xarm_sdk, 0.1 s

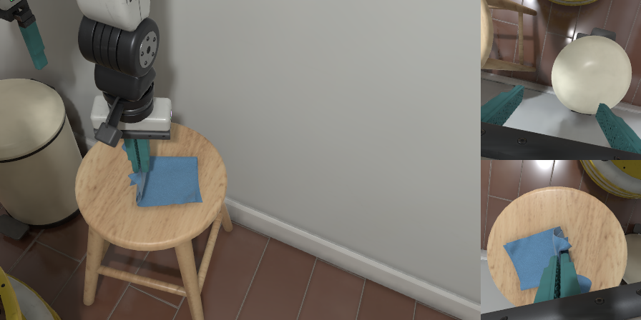R 501 -248 529, 0 0 -100, -43 90 0, 3. L 591 75 578, 0 0 -100, 0 100 0, 110. Camera 175 -505 1114, 57 14 -81, 38 -92 11
right.set_servo_cartesian([500.9, -248.4, 529.3, -179.9, 0.0, -154.2])
right.set_gripper_position(27)
left.set_servo_cartesian([590.6, 75.3, 577.7, 179.9, -0.1, 180.0])
left.set_gripper_position(850)

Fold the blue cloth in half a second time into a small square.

right.set_servo_cartesian([508.1, -262.9, 529.4, -179.8, 0.0, -154.3])
right.set_gripper_position(10)
left.set_servo_cartesian([590.6, 75.3, 577.6, 179.9, 0.0, 180.0])
